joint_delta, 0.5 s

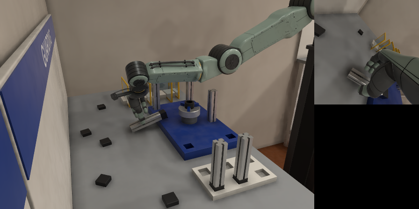R joints -5 59 36 -38 -103 81, 768 -58 59, -20 -1 -98, 7 -100 0, 55, tips 19 19 149, 27 93 150, 5 93 150, -16 94 146. Torso joints 614. Base. Camera 900 873 532, -20 -89 -41, -97 23 -4

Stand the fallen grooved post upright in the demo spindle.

R500501500500499499501t500499500i500500500m500500500r500500500 T488 B500500500
